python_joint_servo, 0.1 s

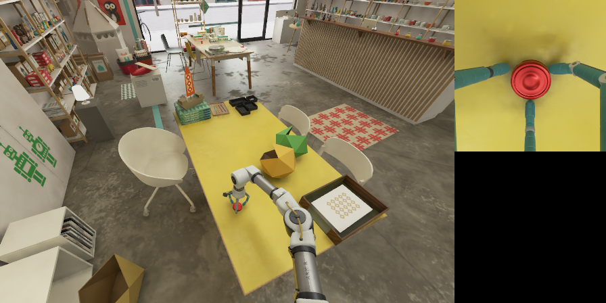R joints 96 21 -109 45 -77 75 -139, 736 -147 755, 1 0 -100, 95 -30 1, 65, tips 0 -40 199, 32 19 199, -34 19 199. Torso joints 261. Base. Head -7 43. Camera 164 -16 1790, 72 -9 -69, -12 -99 0
arm.servo_j([1.670, 0.367, -1.903, 0.792, -1.346, 1.311, -2.434])
arm.gripper.move(0.065)
arm.move_thumb(0.000, -0.040, 0.199)
arm.move_index(0.032, 0.019, 0.199)
arm.move_middle(-0.034, 0.019, 0.199)
torso.move(0.261)
base.move(0.000, 0.000, 0.000)
head.move(-0.121, 0.759)

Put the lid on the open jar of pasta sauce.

arm.gripper.move(0.059)
arm.move_thumb(0.000, -0.033, 0.200)
arm.move_index(0.029, 0.017, 0.200)
arm.move_middle(-0.029, 0.017, 0.200)
